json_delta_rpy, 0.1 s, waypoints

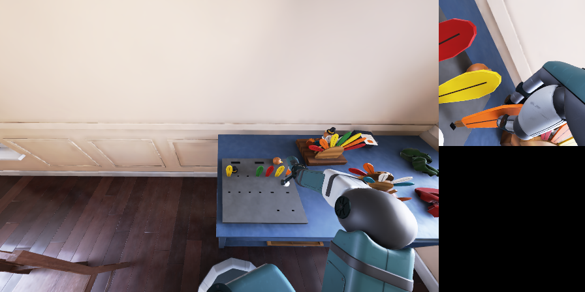R 507 520 133, 45 6 -89, 27 94 19, 2, tips 15 37 124, 21 53 125, 4 55 125. Base. Head 70 50. Camera -33 246 855, 22 60 -77, 94 -34 0

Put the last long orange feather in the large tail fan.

{"arm": {"position": {"x": -15.3, "y": -6.3, "z": 14.6}, "rotation": {"roll": -0.2, "pitch": 0.2, "yaw": 0.3}, "grip": 0.00, "thumb": {"thumb_x": 0.9, "thumb_y": 9.5, "thumb_z": -3.2}, "index": {"index_x": -0.5, "index_y": -6.5, "index_z": -2.6}, "middle": {"middle_x": 0.2, "middle_y": -2.2, "middle_z": -1.0}}, "head": {"pan": -0.2, "tilt": 0.0}}
